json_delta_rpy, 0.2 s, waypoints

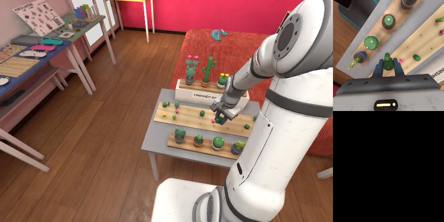R 468 -31 160, 0 0 -100, 70 71 0, 27. Base. Camera -1 162 752, 63 10 -77, 16 -99 0

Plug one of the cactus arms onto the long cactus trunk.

{"arm": {"position": {"x": -13.8, "y": 19.0, "z": 0.5}, "rotation": {"roll": 0.0, "pitch": 0.0, "yaw": -10.0}, "grip": 0.18}, "base": {"forward": 0.1, "left": 0.0, "turn_left": 0.0}}
